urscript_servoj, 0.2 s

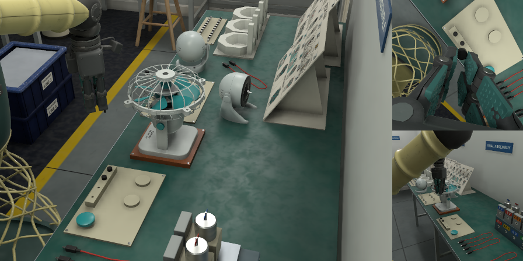R joints 140 41 58 129 122 72 43, 523 -104 240, 1 0 -100, 50 -87 0, 13. Torso joints 531. Base. Camera 913 -1041 844, -13 81 -57, 99 15 -1
servoj([2.4424, 0.7073, 1.0114, 2.2466, 2.1209, 1.2603, 0.7463])
rq_move(226)
set_torso([0.531])
set_base([0.000, 0.000, 0.0000])

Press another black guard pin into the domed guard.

servoj([2.4075, 0.6504, 1.0615, 2.1927, 2.1399, 1.2784, 0.6067])
rq_move(240)
